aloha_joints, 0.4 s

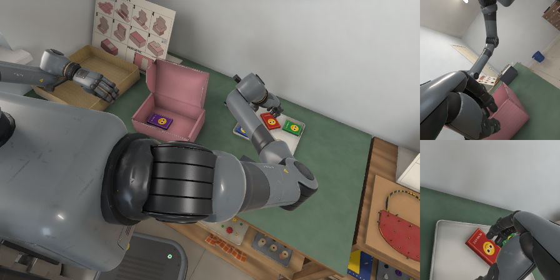R joints 24 52 -39 90 18 -77 92, 616 -396 73, 4 0 -100, 59 -80 2, 67, tips 17 5 123, 27 88 125, 6 89 124, -16 89 121. L joints 52 64 -91 73 -5 70 38, 503 171 111, 3 -60 -80, 28 77 -57, 10, tips 17 -34 124, 25 -60 124, 6 -60 124, -14 -60 121. Torso joints 737. Base. Camera -66 -271 773, 58 6 -81, 19 -98 7
[0.904, 1.116, -1.590, 1.274, -0.081, 1.226, 0.668, 0.10, 0.017, -0.034, 0.124, 0.025, -0.060, 0.124, 0.006, -0.060, 0.124, -0.014, -0.060, 0.121, 0.425, 0.909, -0.688, 1.570, 0.306, -1.345, 1.607, 0.70, 0.017, 0.005, 0.123, 0.027, 0.088, 0.125, 0.006, 0.089, 0.124, -0.016, 0.089, 0.121, 0.737, 0.000, 0.000, 0.000]

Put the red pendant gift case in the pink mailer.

[0.903, 1.119, -1.589, 1.279, -0.081, 1.225, 0.669, 0.11, 0.017, -0.034, 0.124, 0.025, -0.061, 0.124, 0.006, -0.059, 0.124, -0.014, -0.060, 0.121, 0.573, 0.821, -0.718, 1.246, 0.352, -1.303, 1.584, 0.69, 0.017, 0.005, 0.123, 0.027, 0.089, 0.125, 0.006, 0.088, 0.125, -0.016, 0.088, 0.121, 0.737, 0.000, 0.000, 0.000]
